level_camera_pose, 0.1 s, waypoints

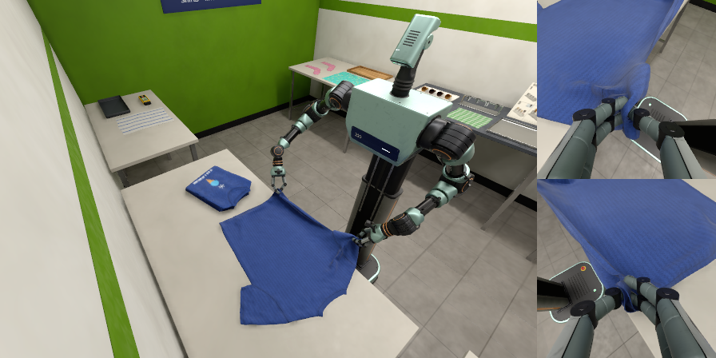R 58 1014 1031, 5 79 -61, -100 1 -7, 0, tips 0 -4 146, 12 5 148, -12 4 146. L 414 988 676, -57 79 23, 38 0 93, 0, tips 0 7 146, 12 -6 148, -12 -6 147. Base. Camera 1895, 0 67 75, 100 0 0
R514754508505579439400501493000t500500500i500500500m500500500 L604747419443579523538500593000t500500500i500500500m500500500 B500500500

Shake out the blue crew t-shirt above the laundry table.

R515753508505579438400500493001t500530480i500474485m500476487 L604747420443579523538500593000t500467479i500525485m500525486 B499500500
